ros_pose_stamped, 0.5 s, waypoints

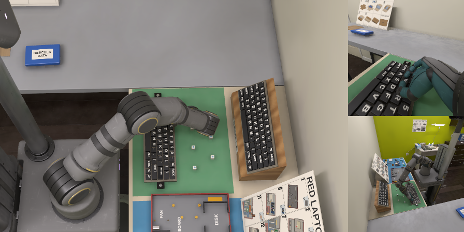R 320 303 13, -61 0 -79, -1 100 0, 6, tips 15 25 91, 15 50 92, 6 37 54. Base. Camera 274 -389 1443, 5 43 -90, 100 -4 4
pose: {position: {x: 0.3197, y: 0.3033, z: 0.0134}, orientation: {x: 0.003, y: -0.946, z: 0.001, w: 0.324}}
gripper: {position: 0.0057}
thumb: {thumb_x: 0.0153, thumb_y: 0.0252, thumb_z: 0.0911}
index: {index_x: 0.0152, index_y: 0.0496, index_z: 0.0918}
middle: {middle_x: 0.0056, middle_y: 0.0373, middle_z: 0.0543}
base: {forward: 0.0000, left: 0.0000, turn_left: 0.000}

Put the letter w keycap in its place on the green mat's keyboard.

pose: {position: {x: 0.3194, y: 0.3038, z: 0.0123}, orientation: {x: -0.001, y: -0.946, z: -0.001, w: 0.323}}
gripper: {position: 0.0108}
thumb: {thumb_x: 0.0147, thumb_y: 0.0215, thumb_z: 0.0907}
index: {index_x: 0.0143, index_y: 0.0539, index_z: 0.0913}
middle: {middle_x: 0.0056, middle_y: 0.0372, middle_z: 0.0549}
base: {forward: 0.0009, left: 0.0000, turn_left: 0.000}
